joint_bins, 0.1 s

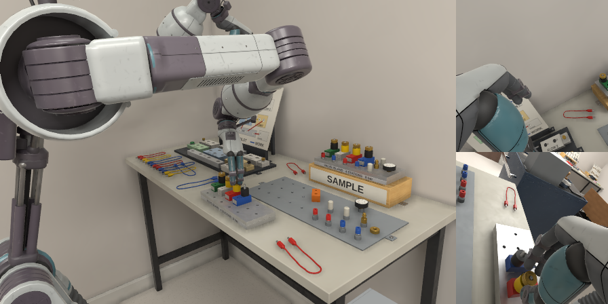R joints 106 12 -115 92 -71 102 24, 556 -7 948, -5 -3 -100, -61 -79 6, 26, tips 21 35 153, 33 81 154, 9 81 154. L joints 91 35 -45 102 52 -105 45, 753 159 1326, 0 0 -100, -100 0 0, 119, tips 22 14 152, 30 -130 154, 6 -130 154. Torso joints 534. Camera -126 -869 1372, 58 76 -29, 78 -62 -7

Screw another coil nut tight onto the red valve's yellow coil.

132 126 124 140 107 128 100 54 128 128 128 128 128 128 128 128 128 128 128 128 128 128 128 128 255 128 128 128 128 128 128 128 128 128 128
